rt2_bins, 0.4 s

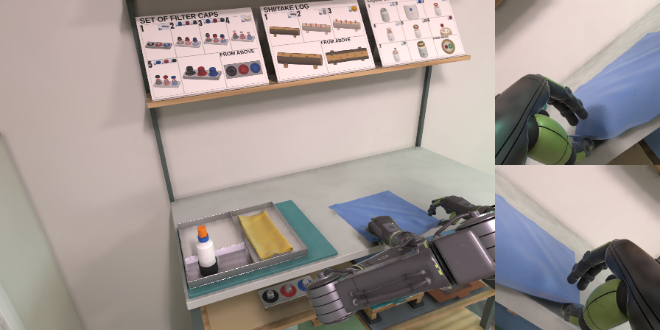R 433 -132 29, 57 3 -82, 82 5 57, 23, tips 15 28 124, 24 66 125, 6 66 125, -10 40 67, -21 39 60. L 434 107 29, 56 -11 -82, -81 15 -57, 22, tips 15 -28 124, 23 -66 126, 6 -65 125, -10 -40 66, -21 -39 60. Base. Camera -248 731 699, 88 -26 -41, -32 -94 -9

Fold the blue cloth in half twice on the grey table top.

0 126 128 126 128 128 128 225 128 132 129 128 124 128 128 124 128 128 128 127 129 128 128 126 128 127 128 128 128 226 128 124 129 128 132 128 128 132 128 128 129 127 128 127 128 128 128 128
